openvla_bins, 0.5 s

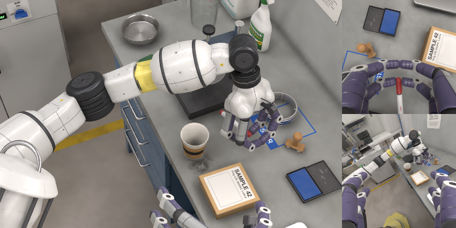R 86 220 1213, -18 -39 90, 95 17 27, 202, tips 29 -117 235, 29 116 235, -29 116 235, -29 -116 235. L 270 87 1764, 19 78 60, -80 47 -36, 0, tips 29 12 209, 29 -8 209, -29 -20 209, -29 19 209. Camera 1519, 0 -60 -80

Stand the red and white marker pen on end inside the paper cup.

128 128 128 128 128 128 255 128 128 128 128 128 128 128 128 128 128 128 128 128 127 127 128 128 128 0 128 128 128 128 128 128 128 128 128 128 128 128
